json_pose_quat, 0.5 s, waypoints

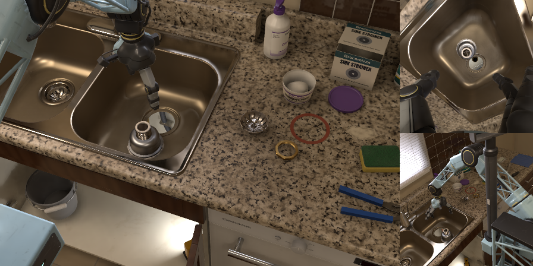R 56 768 1008, 0 0 -100, -77 63 0, 123, tips 0 -74 176, 30 124 157, 0 72 178, -30 122 159. Camera 588 -57 2028, -25 56 -79, 93 36 -4
{"arm": {"position": [0.056, 0.768, 1.008], "rotation": [0.000, -0.428, 0.904, -0.001], "gripper": 0.123, "thumb": [0.000, -0.074, 0.176], "index": [0.030, 0.124, 0.157], "middle": [0.000, 0.072, 0.178], "ring": [-0.030, 0.122, 0.159]}}

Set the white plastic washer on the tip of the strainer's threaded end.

{"arm": {"position": [0.057, 0.770, 1.016], "rotation": [-0.001, -0.428, 0.904, -0.002], "gripper": 0.152, "thumb": [0.000, -0.090, 0.177], "index": [0.030, 0.124, 0.158], "middle": [0.000, 0.089, 0.178], "ring": [-0.030, 0.126, 0.156]}}
